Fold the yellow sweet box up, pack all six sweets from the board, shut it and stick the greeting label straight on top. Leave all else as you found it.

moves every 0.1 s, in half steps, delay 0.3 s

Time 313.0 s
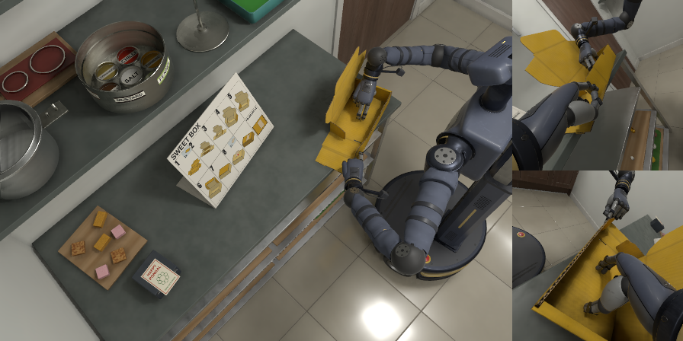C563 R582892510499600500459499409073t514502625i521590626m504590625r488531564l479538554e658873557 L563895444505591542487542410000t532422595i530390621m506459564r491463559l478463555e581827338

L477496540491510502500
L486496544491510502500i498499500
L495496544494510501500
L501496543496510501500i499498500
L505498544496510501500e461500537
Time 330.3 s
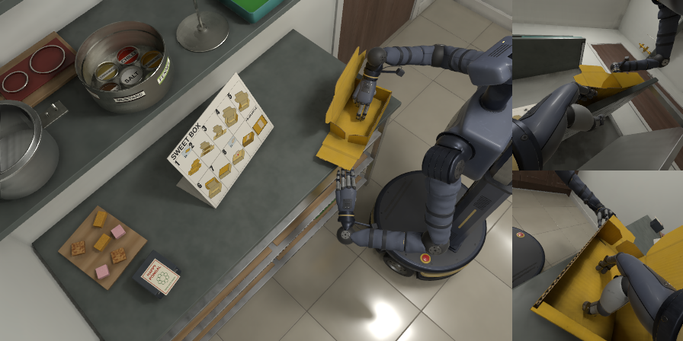C563 R582892510499600499459499409072t517504624i521590626m504591625r488531564l479538554e658873557 L560904438506535593497594465051t515461624i521396625m504395626r488393622l471400604e627898368

L494458517494510501500
L497460522491510502500i500498499m501496499
L497460524491512502500i501496498m502498500
L497460526489512502500i501493497m502501501
L496462528489512502500m501503502e456484485
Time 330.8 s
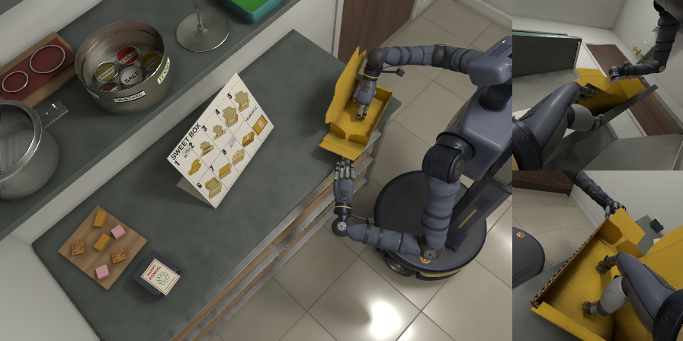C563 R582892510499600499459499409072t517504624i521590626m504591625r488531564l479538554e658873557 L559893442514541590494591460052t515461624i521397625m504391625r488393622l471400604e620895364

L498466528489510502500m499505502
L499472524491510502500i500493497m499502500
L500482518493506503500i499493497m499500499
L500492510i499493497
L499498504i499493497
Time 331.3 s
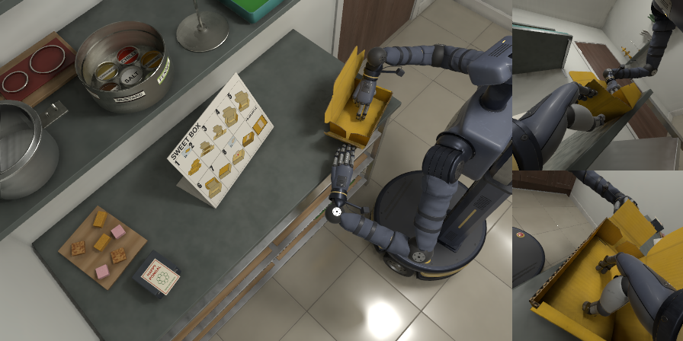C563 R582892510499600499459499409072t517504624i521590626m504591625r488531564l479538554e658873557 L559883448523550584487587452051t515461624i521396625m505395626r488393622l471400604e608892361

Li500493497
Li501493497
hold
Li502496499
L499498504498502500500i502499500
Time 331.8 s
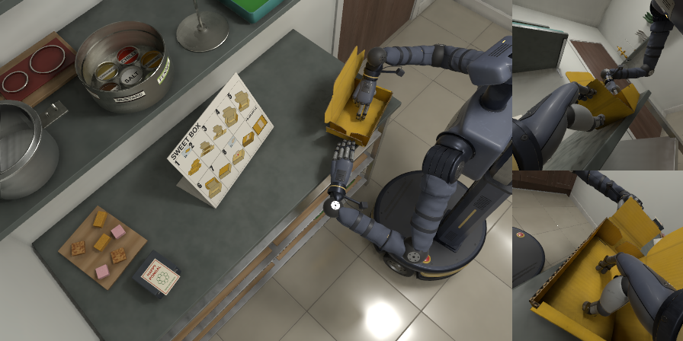C563 R582892510499600499459499409072t517504624i521590626m504591625r488531564l479538554e658873557 L559882450524551582485586451053t515461624i520391623m504394625r488393622l471400604e607891361

L498492510496506501500i502504502
L496486518493510503500i501509503
L495480523491512502500i500510504
L496476528489512504500i499507502
L497476532489512504500i497507502
